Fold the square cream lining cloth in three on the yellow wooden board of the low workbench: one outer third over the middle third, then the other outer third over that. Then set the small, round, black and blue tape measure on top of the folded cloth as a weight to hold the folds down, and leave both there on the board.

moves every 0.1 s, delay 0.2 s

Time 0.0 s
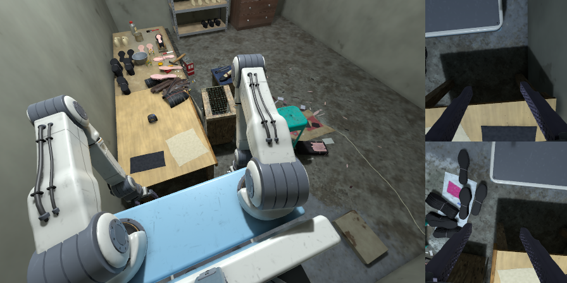C558 R527697318500600500406500466080e524572360 L416707293500600500406500466080e402576317

hold
R499498502 L500498502
R497496506500500500495 L501494506500500500495
R493490514500499500500 L502487515500499500500
R488484524500498500495 L504478525500498500491
R482476535 L506468537
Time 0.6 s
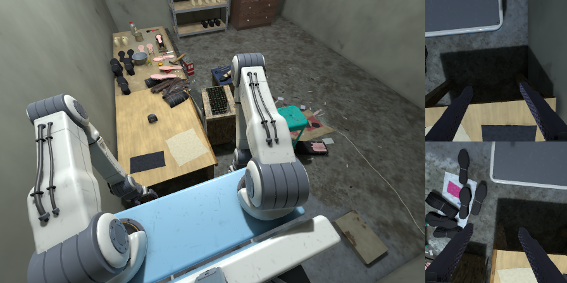C558 R527696319500600500406500466075e524571359 L416706294500600500406500466075e402575318

R477469543500497500495 L508459546500497500495
R474463549500497500500 L509453552500497500500
R472459551500496500495 L511449555500496500496
R471456551 L513446554500496500500
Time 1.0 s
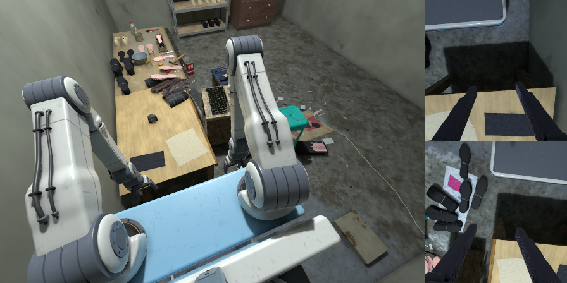C558 R522689330500600500407500463065e518559356 L418697305500600500407500464065e410564320

R470454550500497500496 L514445554500497500496
R470453547500497500500 L515445551500497500500
R471454544500497500496 L515447547500497500495
R472453541500497500500 L516446545500497500500
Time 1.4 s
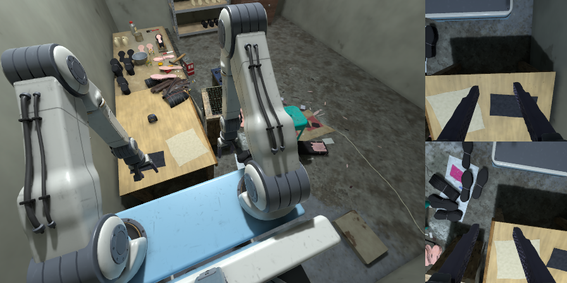C558 R513676345500600500408500460056e513540346 L422681322500600500408500460057e422546317

R471451541500497500495 L518444544500497500496
R470448540500497500500 L520442544500497500500
R469445539500497500496 L521440544500497500495
R469443537500497500500 L522438542500497500500
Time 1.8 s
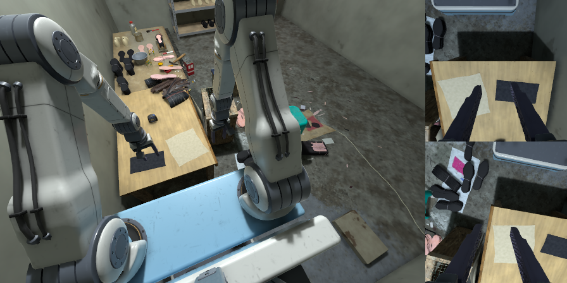C558 R504661359500600500410500457047e511529337 L427664336500600500410500457048e431533311

R469441536500496500495 L523437540500497499496
R469440534 L524436538500497499500
R470439532500497500496 L524435536500497499495
R470437529499497500500 L525434534500497500500
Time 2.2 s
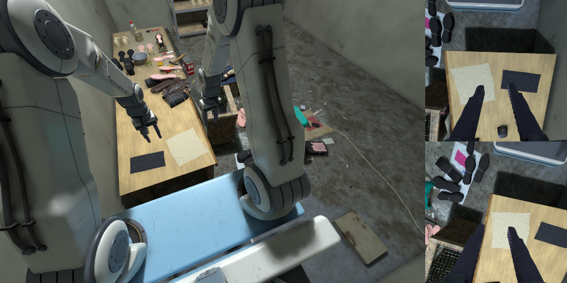C558 R495644370500600500411501454038e511522330 L433645349500600500411500454039e437524304

R471436527500497501497 L525434532500497500497
R473439523500497501500 L524438528500497500500
R476444520500497500500 L522443524500497500500
R481455516 L518454518
